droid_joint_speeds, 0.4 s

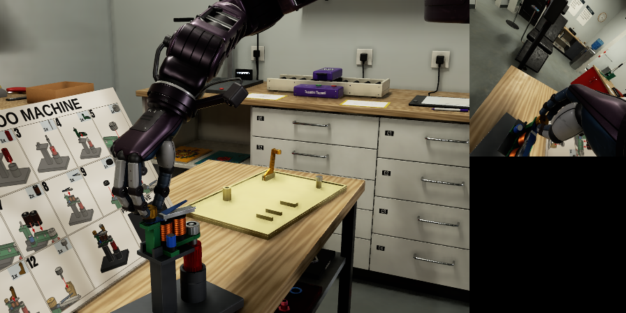R joints 66 20 -94 91 43 -47 43, 500 75 174, -1 2 -100, 73 68 1, 12, tips 12 28 104, 21 52 106, 5 53 105, -9 36 47, -19 35 43. Torso joints 888. Base. Camera 435 683 402, -6 -96 -27, -100 7 0

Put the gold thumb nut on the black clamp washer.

[-0.23, -0.20, 0.22, 0.05, -0.56, -0.83, 0.97, 1.00, 0.000, 0.000, 0.000, 0.000, 0.000, 0.000, 0.000, 0.000, 0.000, 0.000, 0.000, 0.000, 0.000, 0.000, 0.000, 0.000, 0.000, 0.000, 0.000]
